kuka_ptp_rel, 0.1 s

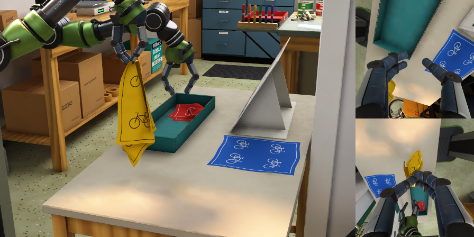R joints -37 11 118 -22 -96 -154, 467 25 342, -1 0 -100, -100 -4 1, 0, tips 0 -5 146, 12 7 148, -12 8 147. L joints 6 -2 107 -11 -67 -163, 509 283 187, -2 -1 -100, 93 37 -2, 30, tips 0 24 146, 12 -23 146, -12 -23 147. Torso joints 795. Base. Camera 1006 -1127 621, -32 89 -34, 94 33 -1

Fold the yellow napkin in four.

R: GRIP(0.4)
